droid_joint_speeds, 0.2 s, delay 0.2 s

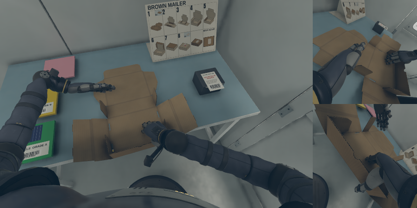R joints 24 23 -76 113 8 -62 34, 335 54 815, 2 2 -100, 67 74 3, 96, tips 16 -8 123, 21 104 125, 4 107 125, -13 107 121, -28 105 102. L joints 15 40 -5 71 96 -89 -14, 447 302 897, -51 -66 -55, -85 49 19, 29, tips 56 -104 74, 26 -143 97, 4 -153 102, -18 -144 98, -39 -123 85. Torso joints 779. Base. Head 7 58. Camera 116 8 1476, 52 6 -85, 12 -99 0

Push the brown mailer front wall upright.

[-0.01, -0.01, -0.01, -0.02, -0.02, 0.02, 0.00, 0.00, 0.000, 0.000, 0.000, 0.000, 0.000, 0.000, 0.000, 0.000, 0.000, 0.000, 0.000, 0.000, 0.000, 0.000, 0.000, -0.10, -0.05, 0.00, -0.06, -0.03, 0.06, -0.15, 0.69, 0.000, 0.000, 0.000, 0.000, 0.000, 0.000, 0.000, 0.000, 0.000, 0.000, 0.000, 0.000, 0.000, 0.000, 0.000, -0.001, 0.000, 0.000, 0.00, 0.00, 0.00]
